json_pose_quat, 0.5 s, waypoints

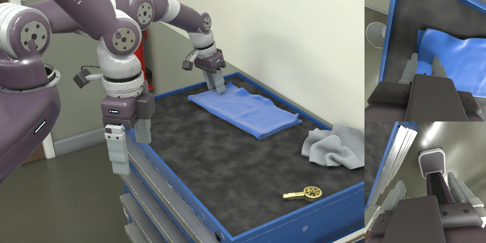R 344 64 225, 0 0 -100, 0 -100 0, 94. L 323 748 27, 18 15 -97, 80 -59 6, 34. Camera 685 -619 708, -29 82 -49, 95 30 -6
{"right": {"position": [0.344, 0.064, 0.225], "rotation": [0.001, 1.000, 0.000, -0.001], "gripper": 0.094}, "left": {"position": [0.323, 0.748, 0.027], "rotation": [0.025, -0.885, -0.450, -0.115], "gripper": 0.034}}

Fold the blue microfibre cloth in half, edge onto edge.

{"right": {"rotation": [0.000, 1.000, 0.000, 0.000]}, "left": {"position": [0.323, 0.746, 0.016], "rotation": [0.026, -0.886, -0.447, -0.121]}}
